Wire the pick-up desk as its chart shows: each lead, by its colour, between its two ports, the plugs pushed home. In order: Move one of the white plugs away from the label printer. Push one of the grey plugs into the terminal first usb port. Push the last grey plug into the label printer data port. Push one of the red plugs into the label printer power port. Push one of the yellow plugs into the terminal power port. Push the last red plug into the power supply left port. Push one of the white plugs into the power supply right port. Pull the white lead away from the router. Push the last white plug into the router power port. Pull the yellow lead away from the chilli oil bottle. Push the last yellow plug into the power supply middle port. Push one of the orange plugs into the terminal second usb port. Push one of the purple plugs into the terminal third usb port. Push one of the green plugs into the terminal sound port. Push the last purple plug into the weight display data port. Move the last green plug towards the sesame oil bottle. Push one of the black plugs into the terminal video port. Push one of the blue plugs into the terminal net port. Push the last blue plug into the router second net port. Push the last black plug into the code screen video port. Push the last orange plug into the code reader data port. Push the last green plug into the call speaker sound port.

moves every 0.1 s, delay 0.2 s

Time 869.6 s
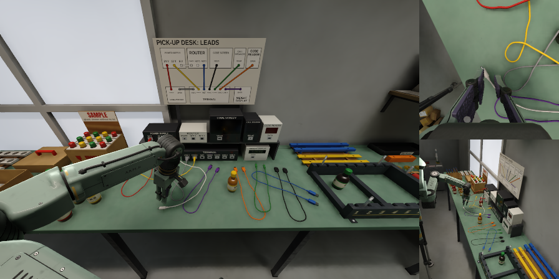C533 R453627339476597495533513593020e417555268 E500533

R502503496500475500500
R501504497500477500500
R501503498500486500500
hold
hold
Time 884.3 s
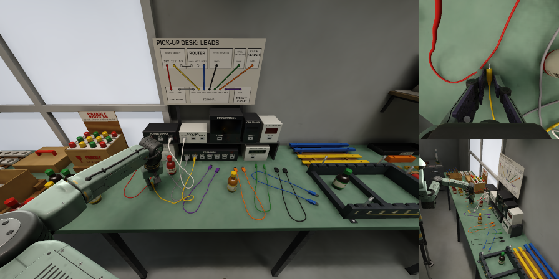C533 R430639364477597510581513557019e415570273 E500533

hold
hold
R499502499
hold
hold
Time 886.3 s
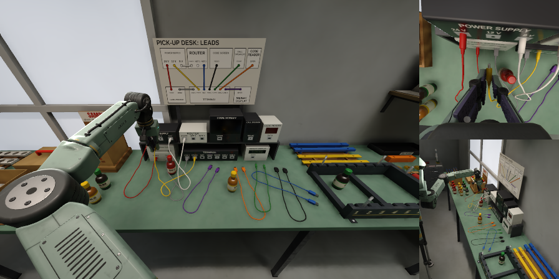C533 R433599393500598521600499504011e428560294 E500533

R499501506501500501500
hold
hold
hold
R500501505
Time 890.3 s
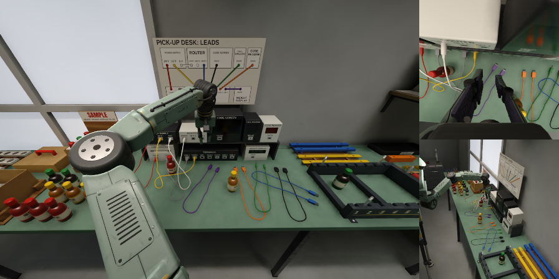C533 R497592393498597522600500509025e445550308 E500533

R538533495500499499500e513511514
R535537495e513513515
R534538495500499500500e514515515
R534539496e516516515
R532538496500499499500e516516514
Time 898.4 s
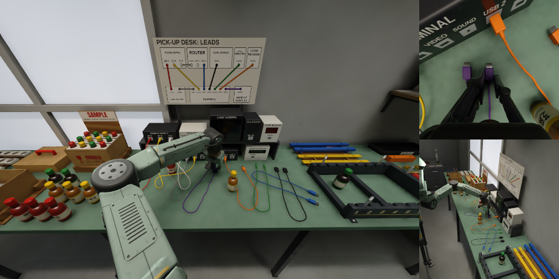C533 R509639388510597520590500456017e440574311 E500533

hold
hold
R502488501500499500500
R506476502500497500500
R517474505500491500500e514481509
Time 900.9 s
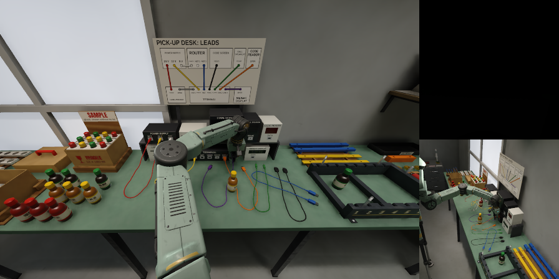C533 R534634404499599516600500505016e471570329 E500533

R499499512505500500500
R499500508
R499500504
R499500501
hold
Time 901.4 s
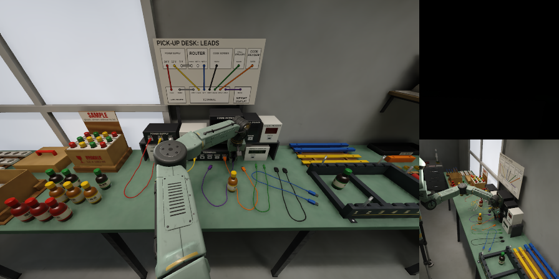C533 R534633406499598520600500505016e471570330 E500533

R500500501
R500500501501499500500
hold
hold
R499499503
R499497504
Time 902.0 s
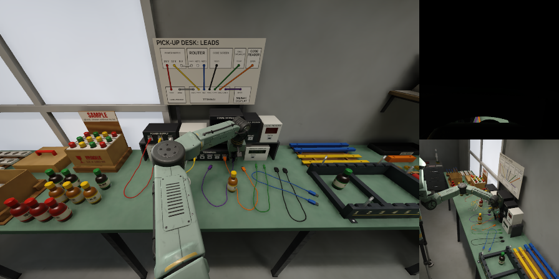C533 R534633405499597522600500505016e470570329 E500533

R499497506
R499498508
R499498509
R499499508
R499499504e498496499
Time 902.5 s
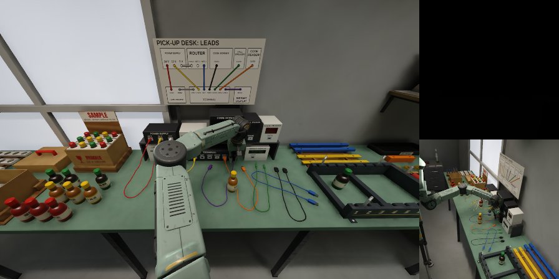C533 R534633406499598521600500505016e471570330 E500533

R500500501e497494498
R500500500e496497498
hold
hold
hold
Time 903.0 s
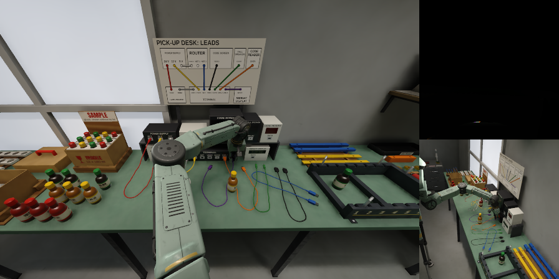C533 R534633405499597522600500505016e470569329 E500533

R500499501501500500514
R500499501501500500512
hold
R500501499500500500500
hold
hold
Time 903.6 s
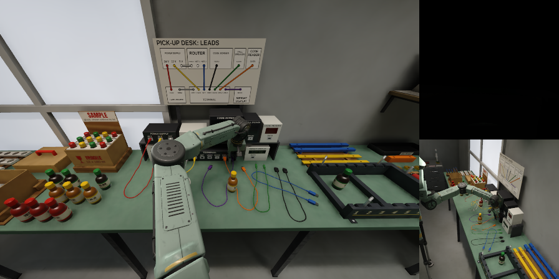C533 R534633405499597523600500505028e470569329 E500533

R501494498
R502484493
R512480490500502501492
R526486489499505503500
R538495489499507505500e530493508
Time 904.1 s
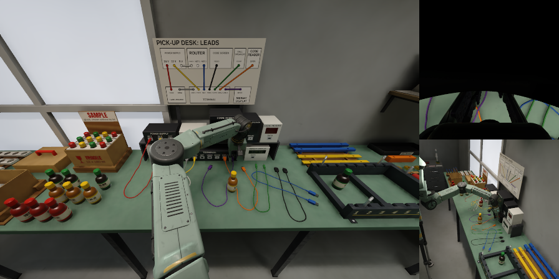C533 R535629403499597523600500505028e469568328 E500533

R542500491499508505500e535494508
R543500492499508505500e538498508
R543501492500508505500e538500507
R541502492500508504500e536500505
R535502493500507504500
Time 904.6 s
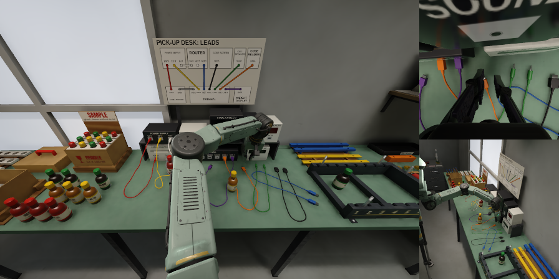C533 R557627398493597522599509490020e488565332 E500533

R522500495500504502500
R511500497500502501500
hold
hold
hold
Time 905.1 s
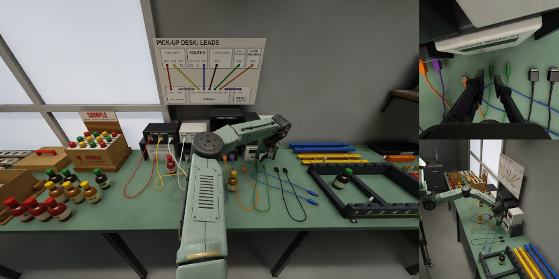C533 R568627396491597522598513483020e497565333 E500533

R499514501500502500500
R498528502500504500500
R498533501
R500526500e498510501
R501515499
hold
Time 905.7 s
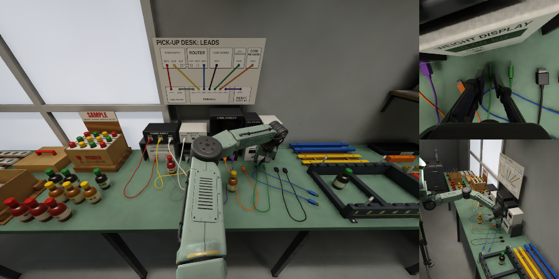C533 R567636396491597523597513480020e496570334 E500533

hold
R500502500500501500480
hold
R499502500500500500500
hold
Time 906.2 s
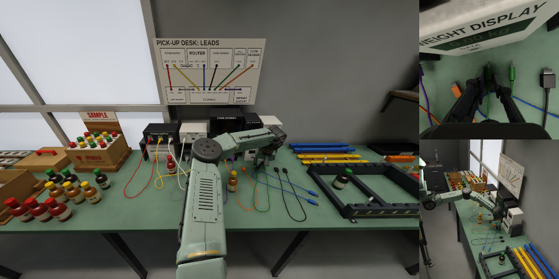C533 R568639396492597523597513479019e496571334 E500533

hold
hold
hold
hold
R496486500
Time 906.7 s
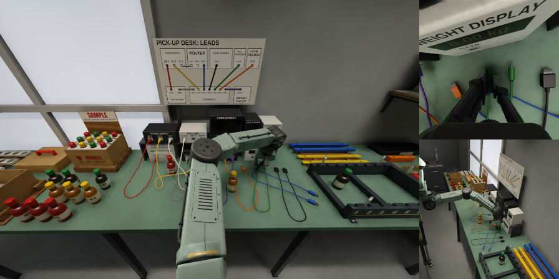C533 R568640396492597523597513479011e496571334 E500533

R490473500500499500500
R474472499500496498500e476484496
R459484499499494497500e461488493
R451492500499494497500e455493491
R450494499499494497500e456494489
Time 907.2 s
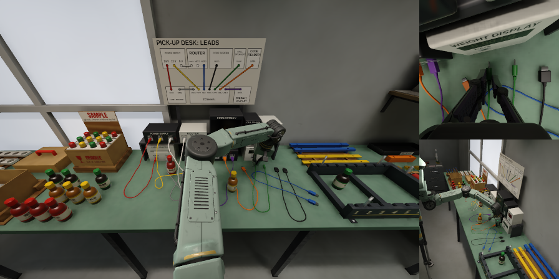C533 R562631396493597523598512482011e491567333 E500533

R449495499499494497500e455497486
R449496499499493497500e457498484
R449497499499493497500e459499482
R449497499500493497500e461499481
R451500501500494497500e464503481
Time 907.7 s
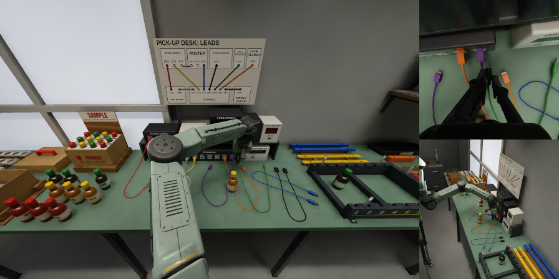C533 R533628395496598522600505494011e462564324 E500533

R457504504500495497500e472504484
R471513510500496498500
R487519513
R497514510
hold
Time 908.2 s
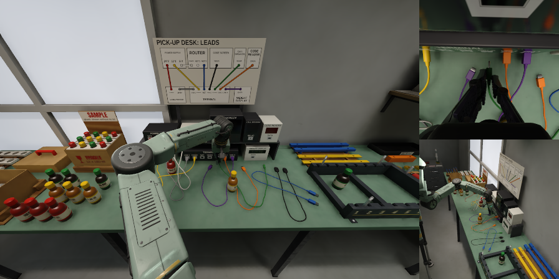C533 R512629397500598522600500503011e450566318 E500533

hold
hold
R500501500
R500501501
R500501504500501500500
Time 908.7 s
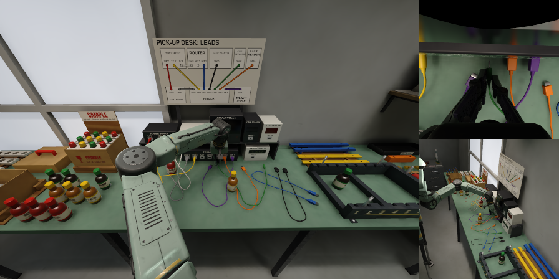C533 R511633399499598522600500504011e451568319 E500533

R500501508
R500501509501501500500
R500500509
R500500508
R500500508
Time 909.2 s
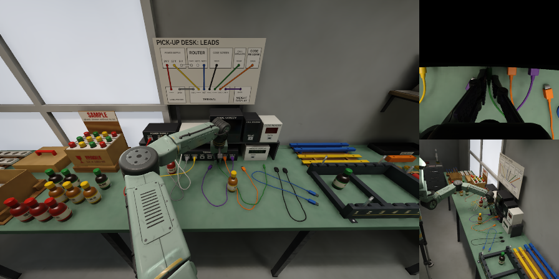C533 R511634402499597522600500502011e453570321 E500533

R500500509
R500500510
hold
hold
R500500502
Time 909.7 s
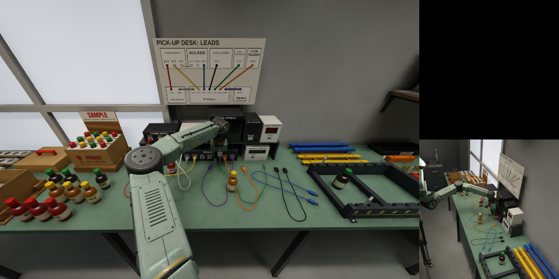C533 R511634405499598521600500502011e455570322 E500533

R500501499
hold
R500500499
hold
hold
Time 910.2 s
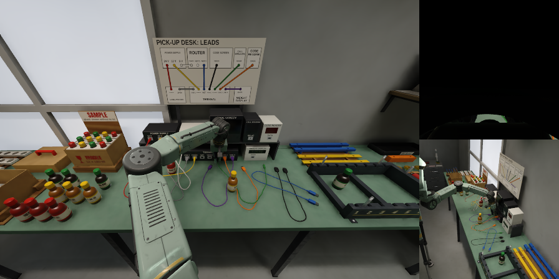C533 R511634405499597523600500502011e454570321 E500533

R500500499500500500514
R500500499500500500512
hold
hold
hold
hold
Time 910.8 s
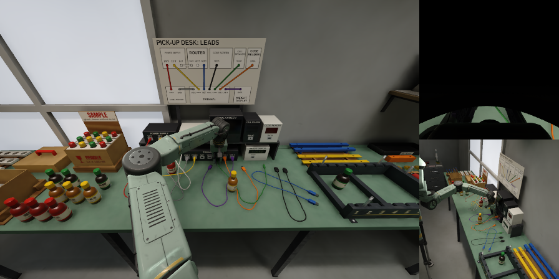C533 R511634404499597523600500502023e454570321 E500533

R499494497500502500500e498493498
R497482490500504500500e492488493
R489478484500511500505e483488487
R479486481500521500500e473495480
R473494481499527500500
R473499482499528500497
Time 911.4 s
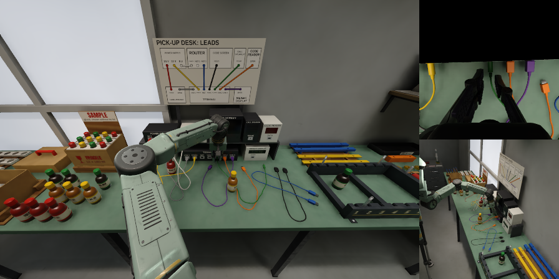C533 R508627400502597523600500490025e446566316 E500533

R480500488500521500500
R490501495500510500500
hold
hold
R500500500
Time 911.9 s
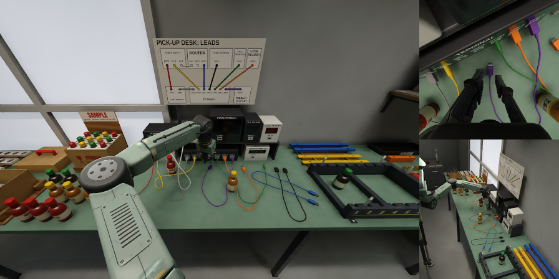C533 R498626393510597521590500456025e438569309 E500533

hold
hold
R501514501500501500500
R501528502500502500500e500511502
R501531501
R500526500500501500500
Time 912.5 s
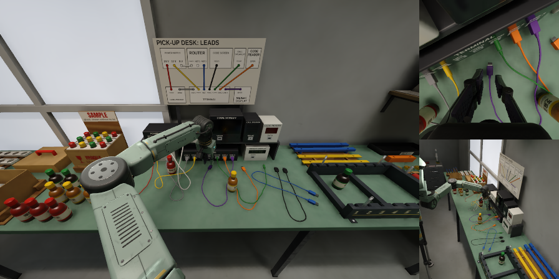C533 R499630393510597520590500456025e438572309 E500533

R500514499
R500505500
hold
R500501500500500500475
hold
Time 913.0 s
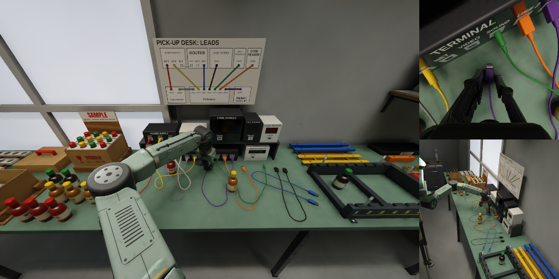C533 R499639394510597520589500454025e438575310 E500533

hold
R501501500
hold
hold
hold
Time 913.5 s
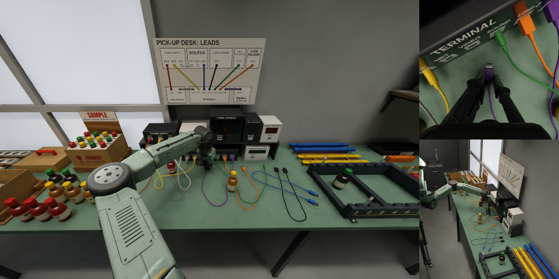C533 R499639394510597520589500454016e438575310 E500533

hold
R504486499500499500500
R510472497500498500500
R525469492500495500500e510480506
R541478488500492500500e517479511
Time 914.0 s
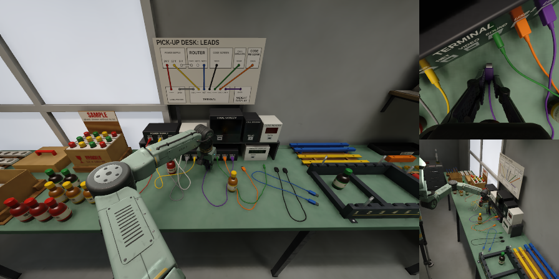C533 R501633393510597521590500456016e438573310 E500533

R550487487499490500500e523484516
R553492488499490500500e527489519
R554496491500490500500e533492522
R555498493500489500500e536494522
R555500495500489499500e539495521
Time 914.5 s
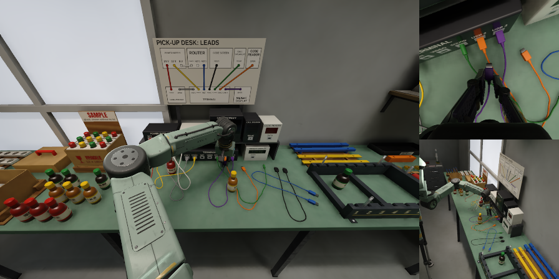C533 R526626387506597522596500472016e451565318 E500533

R554500498500490499500e542496520
R554500504501490499500e548498520
R552500512501489500500
R546503523501489500500
R536507531500491500500
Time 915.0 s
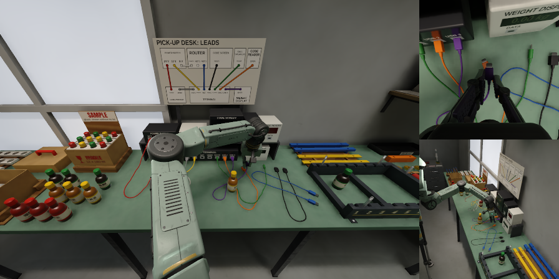C533 R555626388502597522600500492016e475563329 E500533

R521515529500495499500
R509519523501498499500
R501513513
hold
hold
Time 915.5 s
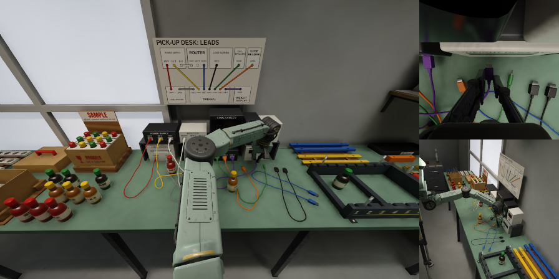C533 R566632400500598522600500501016e492569334 E500533

hold
R499501500
hold
hold
hold
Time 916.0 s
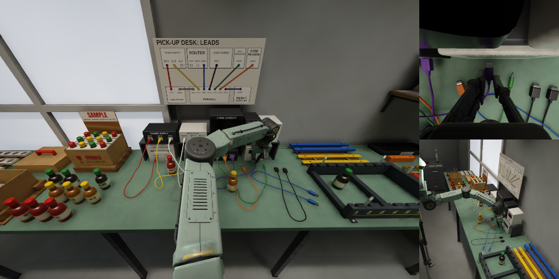C533 R565633401500597522600499501016e492570334 E500533

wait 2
R499500505e505497501
R498501510499500501500
R499501511
R500501510500500500500
R500500510
R499500511
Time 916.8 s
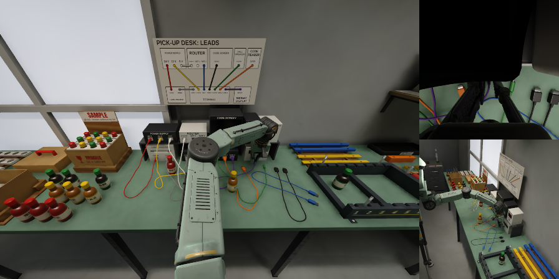C533 R565633404499598521600500501016e495571334 E500533

hold
hold
R499501503
R499501500
R499501499
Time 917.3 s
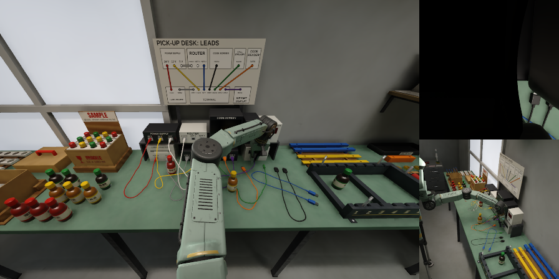C533 R565633406500598520600500501016e497571334 E500533

hold
R499500500
hold
R499500500500500500514
R499500500500500500512
hold
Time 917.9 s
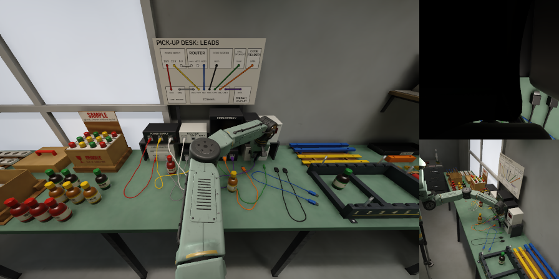C533 R565633405500598522600500500016e495571334 E500533

hold
R501498499
R502489494500500501500
R506481487500501502492
R518483481500505504500e513486499
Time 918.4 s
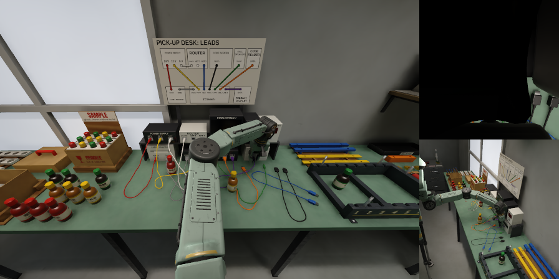C533 R565633405500598522600500500028e495571334 E500533

R530492478499508507500e526489498
R534499480500509509500
R527501484500507508500
R515501490500504504500
R505500497
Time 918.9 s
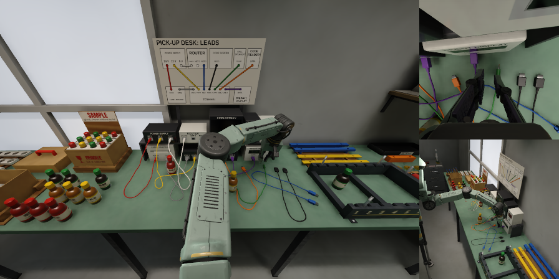C533 R577627395492597522599511489020e507566333 E500533

hold
hold
R499514502500502500500
R498528503500504500500
R498533503500504500500
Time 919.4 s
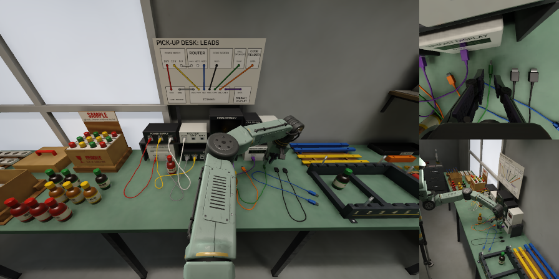C533 R579629394490597523598513486020e508567333 E500533

R499527501e499511502
R500515500
hold
hold
R500503500500500500480
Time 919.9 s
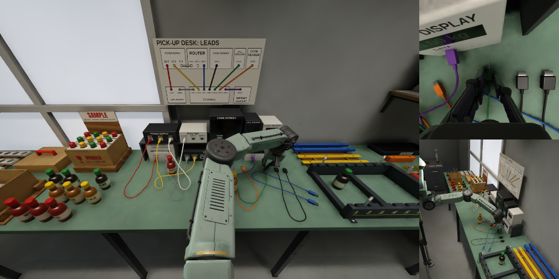C533 R579639395491597523598513483020e507572334 E500533

hold
hold
hold
hold
hold
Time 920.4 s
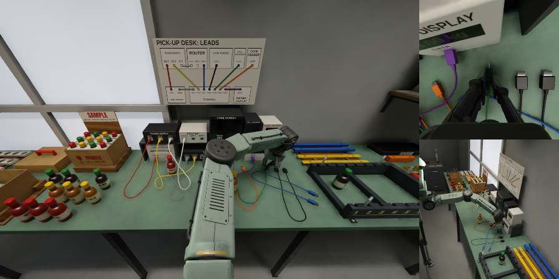C533 R579640395492597523598513483011e507572334 E500533

hold
hold
R498487495499498501500
R497474486499496500500
R496476470500492500500e484480497
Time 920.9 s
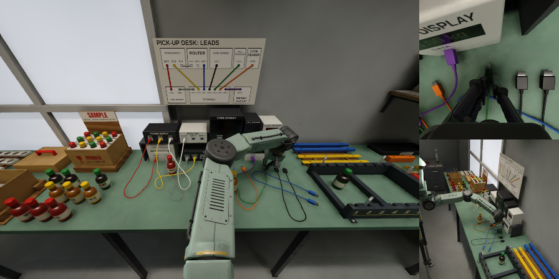C533 R579638394491597523598513484011e507571334 E500533

R493489454500488500500e481482498
R492497446500486501500e480485497
R492498445499486500500e483488497
R492499444499485500500e486490497
R492500445498485500500e491492498
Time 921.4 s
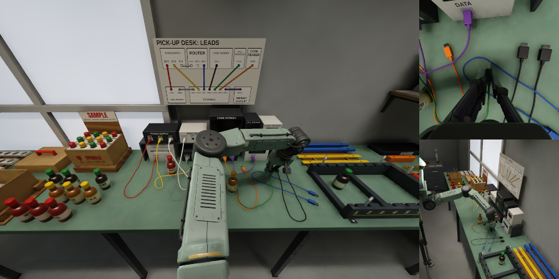C533 R576631371487597522599512504011e497562333 E500533

R493504446498486501500e493494498
R494508453499488501500
R496517468499492500500
R499523486499496500500
R500518495
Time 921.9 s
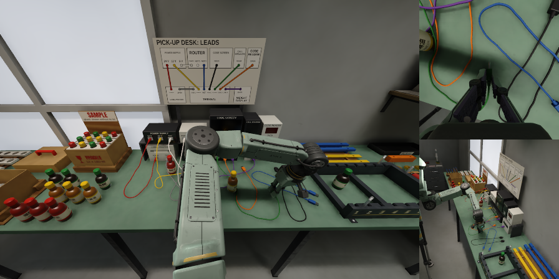C533 R572633347482597518596513524011e494559332 E500533

R500507498
hold
hold
R500500500500500500514
R500500500500500500511
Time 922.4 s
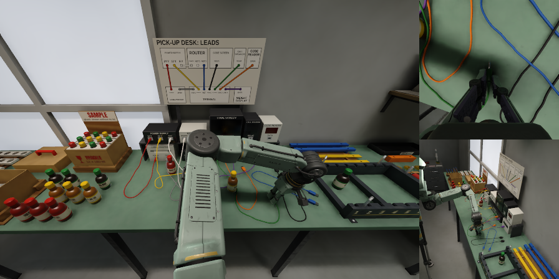C533 R572639345482597517596513526011e494563333 E500533

hold
hold
R500498500
R500486500e499491498
R501473503500501500507e499484496
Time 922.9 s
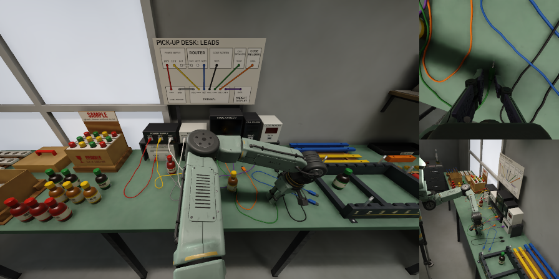C533 R572639345482597517596513526022e494563333 E500533

R508473516500505499500e501488497
R515481530501510497500e506498500
R520490540501514497500e509505502
R521496543501515496500e510506502
R521498545501515496500
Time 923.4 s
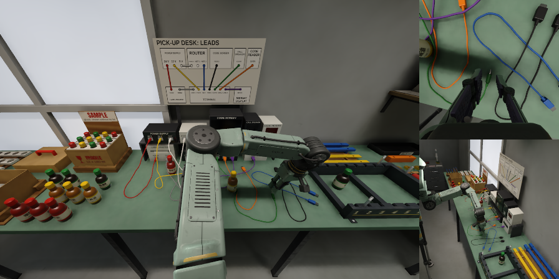C533 R577628356487597519599510514029e496560332 E500533

R522499546501515496500
R522499545501515496500
R522499543502515495500e518511502
R520498538501513496500e518509500
R515499531501511497500e516507500
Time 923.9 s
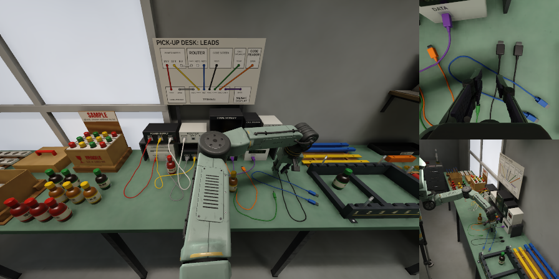C533 R588627377499598521599504489029e503565333 E500533

R509499518
R503500506501502499500
hold
hold
hold
